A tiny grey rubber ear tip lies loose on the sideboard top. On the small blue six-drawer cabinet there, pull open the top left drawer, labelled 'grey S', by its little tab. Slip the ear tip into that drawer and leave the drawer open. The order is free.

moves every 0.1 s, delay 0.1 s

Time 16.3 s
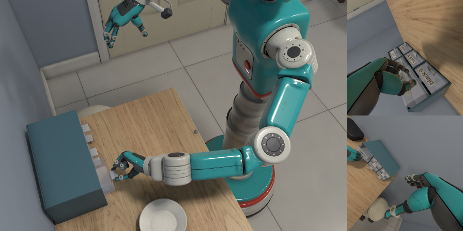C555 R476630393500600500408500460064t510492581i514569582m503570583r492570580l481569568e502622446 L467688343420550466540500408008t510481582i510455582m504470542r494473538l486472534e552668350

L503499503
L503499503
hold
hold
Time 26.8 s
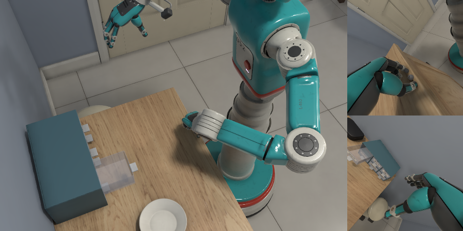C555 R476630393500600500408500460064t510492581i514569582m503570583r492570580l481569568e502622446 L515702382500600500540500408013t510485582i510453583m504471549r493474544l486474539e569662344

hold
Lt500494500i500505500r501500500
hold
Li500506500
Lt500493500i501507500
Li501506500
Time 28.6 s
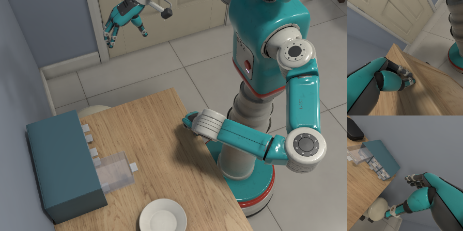C555 R476630393500600500408500460064t510492581i514569582m503570583r492570580l481569568e502622446 L515702381500600500540500408000t510476583i512467583m504471546r494474540l486474536e569662344

L499493501t502491497i500507497
L499492500
L499494500
hold
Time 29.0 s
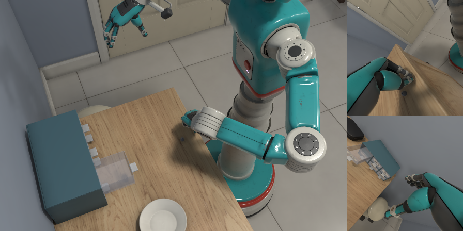C555 R476630393500600500408500460064t510492581i514569582m503570583r492570580l481569568e502622446 L515700381500600500540500408000t509473582i511468582m504471544r494473539l486473535e569661344

L500499501
hold
Lt502493498i501506498
Lt502494498i501505498l500500501
hold
Lt501499499i500499500m500500501
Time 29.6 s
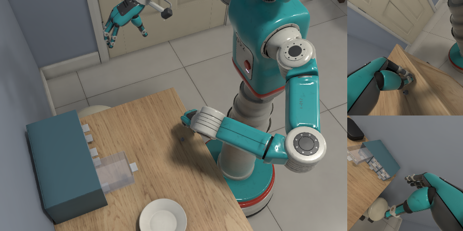C555 R476630393500600500408500460064t510492581i514569582m503570583r492570580l481569568e502622446 L514699381500600500540500408000t508473582i511467582m504471544r494473539l486473535e568661344

Lt501511501i499483502m500500502r500500501
Lt500525500i498467501m500500503l500500501
Lt501530499i499464498m500500504
Lt501525497i500476497r500500501l500500502
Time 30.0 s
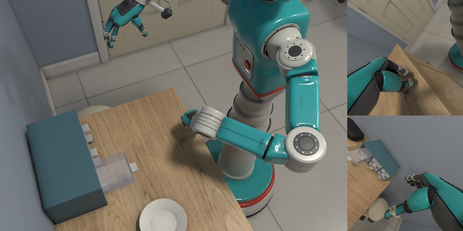C555 R476630393500600500408500460064t510492581i514569582m503570583r492570580l481569568e502622446 L514699381500600500540500408008t509482583i510456585m504471546r494473540l486473536e568661344

Lt501515497i500486496l500500501
Li500491496r500500501l500500501
Lt500503499i500493497r500501503l500501502
Lt500499498i500501496
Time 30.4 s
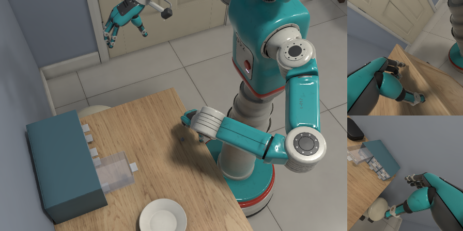C555 R476630393500600500408500460064t510492581i514569582m503570583r492570580l481569568e502622446 L514699381500600500540500408045t510507580i510433582m504471549r494473541l486473538e568661344

L500499501500497500500t501491494i500511491
L500498501500495500500t500489492
L500498501500493500500t500489494i500508493
L499498500500491500500t499491496i500508497
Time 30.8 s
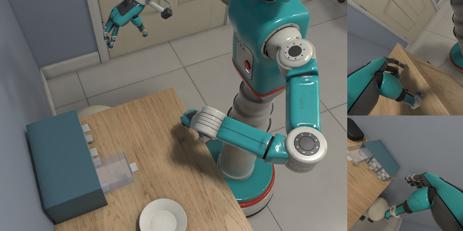C555 R476630393500600500408500460064t510492581i514569582m503570583r492570580l481569568e502622446 L514699381500600500543500410034t511500576i510441575m504471549r494474544l486474540e569661344

L498498500500489500500t501489499i501511500
L498498500500488500500t500496499i500502499
L498498500499487500500t501494499i501505499m500500499r499500499l500500499
L498498499499485500500t500499500i500503500m499500500r499500500l501500500
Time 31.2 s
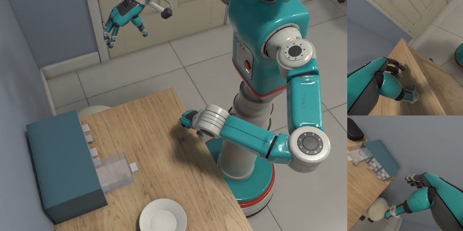C555 R476630393500600500408500460064t510492581i514569582m503570583r492570580l481569568e502622446 L513698380500600501556500417018t510489572i511451573m504471549r494474544l486474540e570660344

L498498499500484500500m500500501
L498498499500484500500t500497500m500500501
L497498499500483501500t500495499i500503499m501500500
L497499499500482501500t500497500i500501500
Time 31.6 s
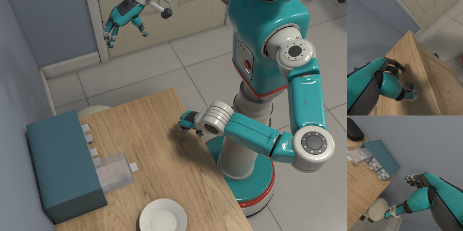C555 R476630393500600500408500460064t510492581i514569582m503570583r492570580l481569568e502622446 L512698379500600500573500432015t510487572i511453573m504471549r493474544l486474539e572660344

L496499498500481500500t500497500i500504499m500500499l500500499
L496499498500481500500t500501500i500499500l500500499e497498500
L496499499500481500500l500499500
L496499498500481500500t500501500l500500501
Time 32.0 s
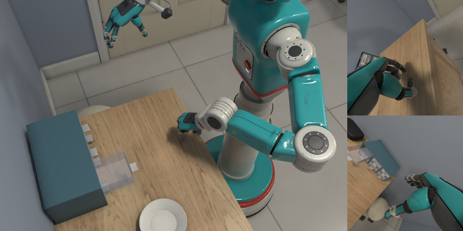C555 R476630393500600500408500460064t510492581i514569582m503570583r492570580l481569568e502622446 L510697378500600500590500457010t511484572i511455572m504471549r493474544l486474539e572659344

L496500498500481500500m500500501
L497500498500481500500
L498500498500482500500
L498500498500482500500
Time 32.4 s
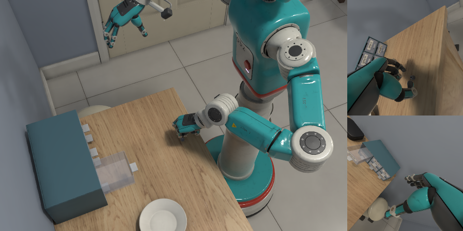C555 R476630393500600500408500460064t510492581i514569582m503570583r492570580l481569568e502622446 L508698377500600500598500481012t511485572i511454572m504471549r493474544l486474540e571660344

L498501499500482500500
L498501500499483500500
L498501501499484500500
L499501501500485500500
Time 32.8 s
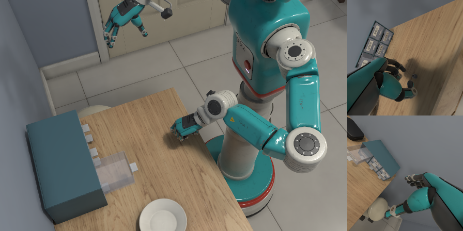C555 R476630393500600500408500460064t510492581i514569582m503570583r492570580l481569568e502622446 L507698376500600500600500506012t511485572i511454572m504471549r493474544l486474540e569662344

L500502500500486500500
L500502500500487500500
L500501501500489500500
L499500501500490500500
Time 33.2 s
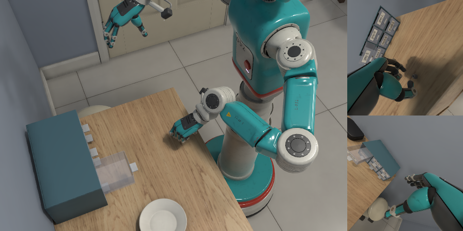C555 R476630393500600500408500460064t510492581i514569582m503570583r492570580l481569568e502622446 L507699375500600500596500527012t511485572i511454572m504471549r493474544l486474540e565664345

L500500502500492500500
L501501502500494500500
hold
L500499501499499500500
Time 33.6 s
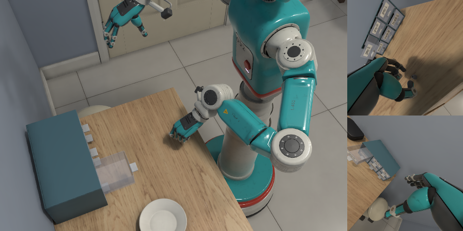C555 R476630393500600500408500460064t510492581i514569582m503570583r492570580l481569568e502622446 L506699375500600500592500539012t511485572i511454572m504471549r493474544l486474540e563665346

L500499501
hold
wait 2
L501500501
L501502501
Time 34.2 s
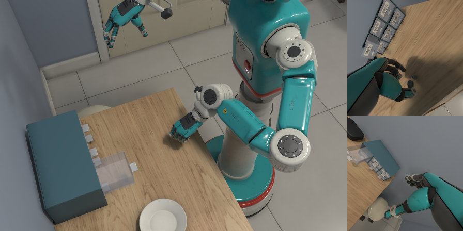C555 R476630393500600500408500460064t510492581i514569582m503570583r492570580l481569568e502622446 L506700375500600500592500539012t511485572i511454572m504471549r493474544l486474540e563665346

L501503501
L500504501
L500504501
L501504501
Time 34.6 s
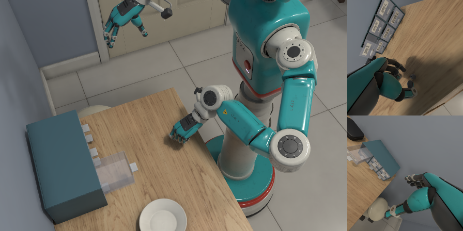C555 R476630393500600500408500460064t510492581i514569582m503570583r492570580l481569568e502622446 L506701375500600500592500539012t511485572i511454572m504471549r493474544l486474540e563666346

L501505501
L501505501
L500505501e498499500
L500504501
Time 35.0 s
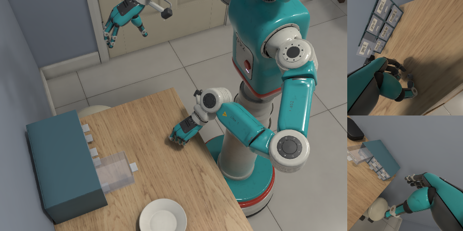C555 R476630393500600500408500460064t510492581i514569582m503570583r492570580l481569568e502622446 L506703375500600500592500539012t511485572i511454572m504471549r493474544l486474540e563667346

L501503501
L501502501
L501501501
hold
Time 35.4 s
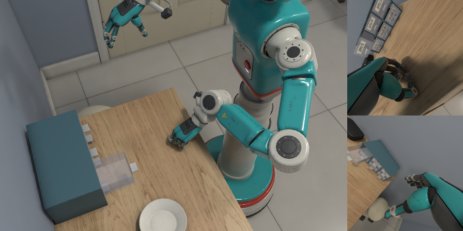C555 R476630393500600500408500460064t510492581i514569582m503570583r492570580l481569568e502622446 L506705375500600500592500539012t511485572i511454572m504471549r493474544l486474540e563667346

hold
Lt501495500i500504501
hold
hold
Li500504500
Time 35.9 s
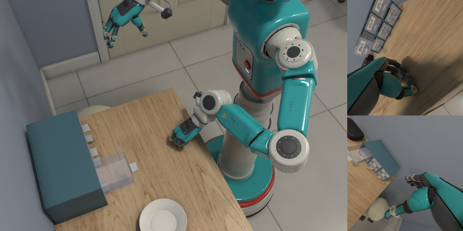C555 R476630393500600500408500460064t510492581i514569582m503570583r492570580l481569568e502622446 L506705375500600500592500539007t511481572i511457573m504471549r493474544l486474540e563667346

Lt500499500
Lt500501500i500501500
Lt500499499i501503499m500500499r500500499l500500499
Lt500497499i501504499m500500498r500500498l501500498
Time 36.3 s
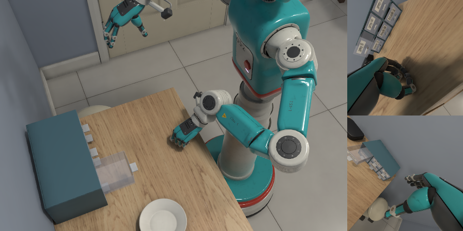C555 R476630393500600500408500460064t510492581i514569582m503570583r492570580l481569568e502622446 L506705375500600500592500539004t511480572i512459572m504471549r493474544l486474540e563667346

Lt500497499
Lt500497499i500503499m500500498r500500498l501500498
Li500503499m500500498r500500498
Lt500497499m500500498l500500498
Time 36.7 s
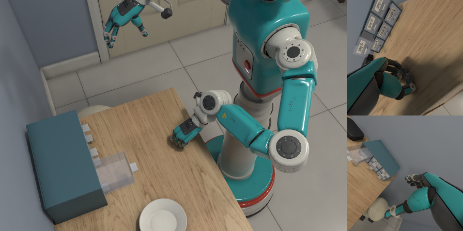C555 R476630393500600500408500460064t510492581i514569582m503570583r492570580l481569568e502622446 L506705375500600500592500539001t511478571i512462572m504471547r493474541l486474537e563667346

Lm500500498r500500498
L501498501i501504499m500500498
L501495501r500499499l500499499
L501493501t501496499
L501491502t501497499i500503499
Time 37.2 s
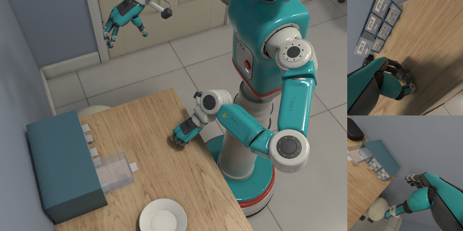C555 R476630393500600500408500460064t510492581i514569582m503570583r492570580l481569568e502622446 L506704375500600500592500539001t511478572i513462573m504471544r493474539l486474535e563666346

L501490502t501498499i500502499l500500501
L501491502i500501499m500500501r500500501
L500494501t500499500m500500502
L500497501i500501500r500500502l501500501
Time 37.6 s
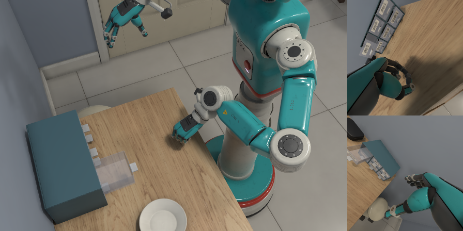C555 R476630393500600500408500460064t510492581i514569582m503570583r492570580l481569568e502622446 L507700375500600500592500539001t512478572i512462573m504471544r493473540l485473536e563665346

Lm500500502
Lt500499500i500501500l501500501
Lr500500501
L501497501m500500501l500501501
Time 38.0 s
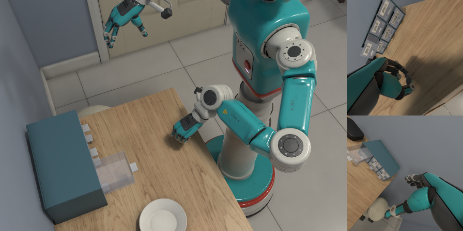C555 R476630393500600500408500460064t510492581i514569582m503570583r492570580l481569568e502622446 L506700375500600500592500539002t511479572i512462573m504471547r493473541l486473537e563665346

L500494500
L499492499
L499490499
L498488498
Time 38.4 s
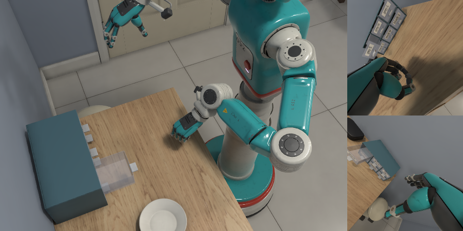C555 R476630393500600500408500460064t510492581i514569582m503570583r492570580l481569568e502622446 L506698375500600500592500539002t511479572i512462573m504472547r493473542l486474538e563664346

L496486497498502499500
L495486497497504499500r500500501
L494485496497504499500l500500501
L493484494497504499500m500500501
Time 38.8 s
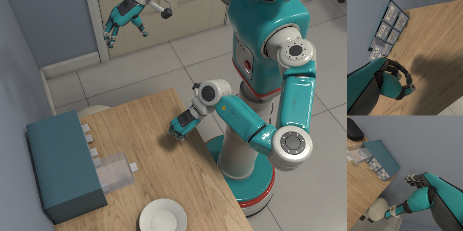C555 R476630393500600500408500460064t510492581i514569582m503570583r492570580l481569568e502622446 L504693373501600498593500537002t511479572i512462573m504472547r493473542l486474538e562662345

L491483492497504498500
L489482490496505498500
L488482490496505498500
L487483489496505498500
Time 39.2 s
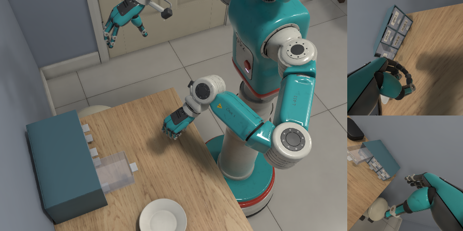C555 R476630393500600500408500460064t510492581i514569582m503570583r492570580l481569568e502622446 L500686369503600493595499531002t511479572i512462573m504472548r493473543l486474539e559659345

L485484487496505498500
L484485486496506498500
L483486485495506498500
L483487485495506499500
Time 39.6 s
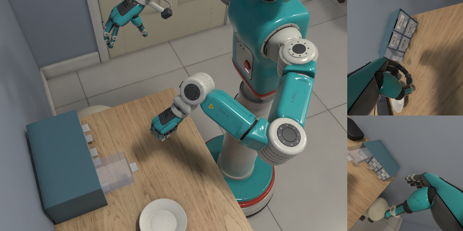C555 R476630393500600500408500460064t510492581i514569582m503570583r492570580l481569568e502622446 L494680363506599487597497523002t511479572i512462573m504472548r493473543l486474539e556656346

L483489485495505498500
L483490485495505498500
L483492486495506498500
L483494487495506498500
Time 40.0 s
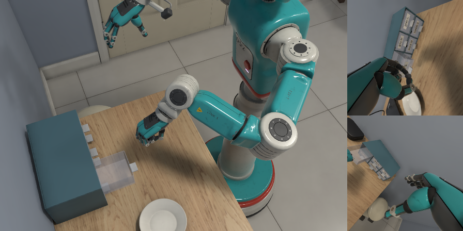C555 R476630393500600500408500460064t510492581i514569582m503570583r492570580l481569568e502622446 L485674355508597479599495515002t511479572i512462573m504472548r493473543l486474539e549653349

L484496488495506498500
L484497489496506498500
L485499490496506498500
L486500491495505498500
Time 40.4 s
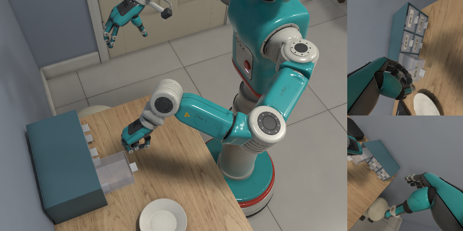C555 R476630393500600500408500460064t510492581i514569582m503570583r492570580l481569568e502622446 L479673350509596473599493507002t511479572i512462573m504472548r493473543l486474539e545652351

L487501491495505498500
L488502492496505499500
L490504494496505499500
L492505495497504499500
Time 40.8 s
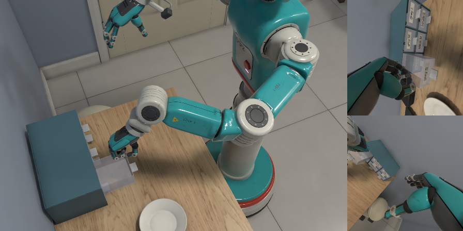C555 R476630393500600500408500460064t510492581i514569582m503570583r492570580l481569568e502622446 L473674345509594466600490500002t511479572i512462573m504472548r493473543l486474539e539651355

L494505496498502499500
L495505497
L496505498
L497505499
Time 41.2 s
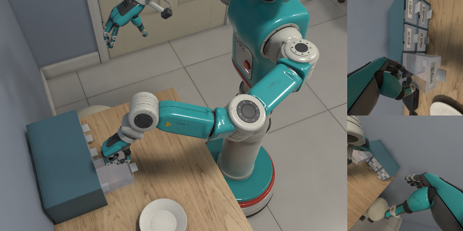C555 R476630393500600500408500460064t510492581i514569582m503570583r492570580l481569568e502622446 L469677342509593463599489497002t511479572i512462573m504472548r493473543l486474539e535651358

L498505499
L498505500
L499505500
L500504501
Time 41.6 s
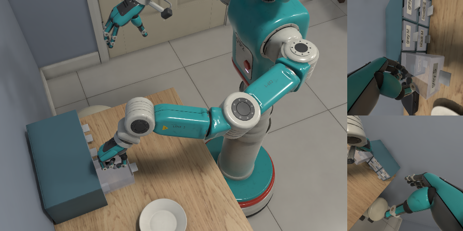C555 R476630393500600500408500460064t510492581i514569582m503570583r492570580l481569568e502622446 L467679341509593463599489497002t511479572i512462573m504472548r493473543l486474539e534652360

L501503501
hold
hold
hold
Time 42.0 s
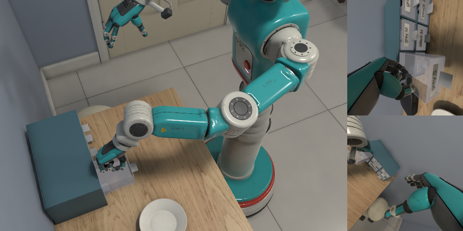C555 R476630393500600500408500460064t510492581i514569582m503570583r492570580l481569568e502622446 L466680341509593463599489497002t511479572i512462573m504472548r493473543l486474539e533652360

hold
L503499502
L504500502
hold
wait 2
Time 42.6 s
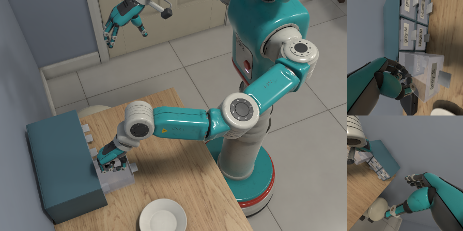C555 R476630393500600500408500460064t510492581i514569582m503570583r492570580l481569568e502622446 L467681340509593463599489497002t511479572i512462573m504472548r493473543l486474539e534652360

hold
L502501502
L502503502
L502504502
L501505502
L501505502
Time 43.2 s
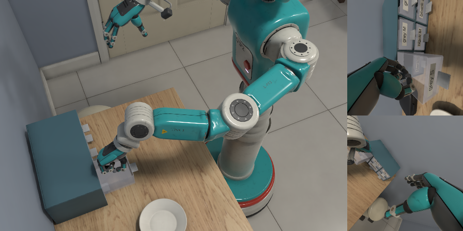C555 R476630393500600500408500460064t510492581i514569582m503570583r492570580l481569568e502622446 L467682340509593463599489497002t511479572i512462573m504472548r493473543l486474539e534653360

L502505502
L503506502
L502506501
L502505501
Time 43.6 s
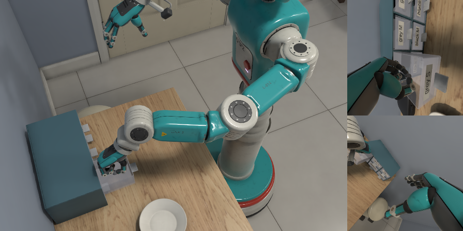C555 R476630393500600500408500460064t510492581i514569582m503570583r492570580l481569568e502622446 L467685340509593463599489497002t511479572i512462573m504472548r493473543l486474539e534655360

L502504502
L502504502
L502504502
L502503502
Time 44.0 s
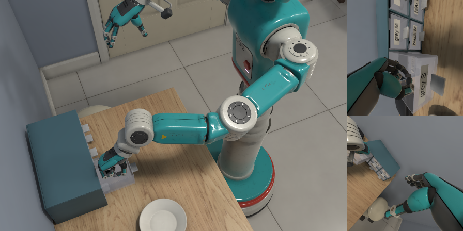C555 R476630393500600500408500460064t510492581i514569582m503570583r492570580l481569568e502622446 L466687340509593463599489497002t511479572i512462573m504472548r493473543l486474539e534655360

L503501502
hold
hold
hold
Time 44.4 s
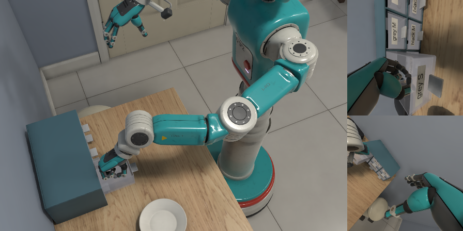C555 R476630393500600500408500460064t510492581i514569582m503570583r492570580l481569568e502622446 L467688340509593463599489497002t511479572i512462573m504472548r493473543l486474539e534656360

Lt500499500i500501500
Lt499500500i500501500
Lt500502500i500498500
Lt500504500i500496500
hold
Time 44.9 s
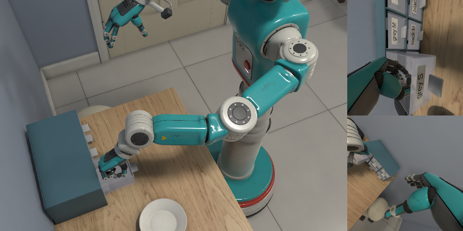C555 R476630393500600500408500460064t510492581i514569582m503570583r492570580l481569568e502622446 L467688340509593463599489497004t511480572i512460573m504472548r493473543l486474539e534656360

Lt500501500i499497500
hold
hold
Lm500500501
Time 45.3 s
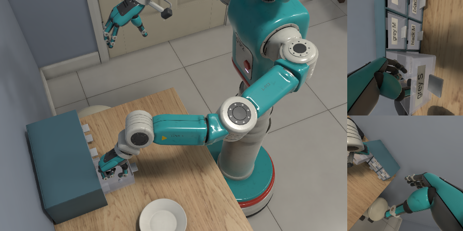C555 R476630393500600500408500460064t510492581i514569582m503570583r492570580l481569568e502622446 L467688340509593463599489497007t511482572i511457573m504472548r493473543l486474539e534656360

hold
Lr500500501
hold
hold
